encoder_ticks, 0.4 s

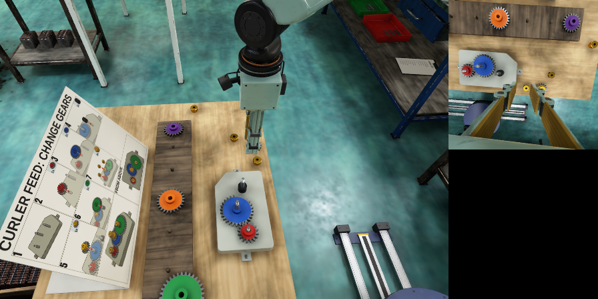R joints 37 44 91 1 45 -34, 706 -505 131, 0 1 -100, -6 -100 -1, 40. Torso joints 155. Base. Camera 808 -12 719, -3 -62 -78, -100 6 -1
2468,2546,3089,2055,2559,1660,40,155,0,0,2048

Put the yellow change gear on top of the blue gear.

2516,2569,3047,2048,2576,1617,40,155,0,0,2048
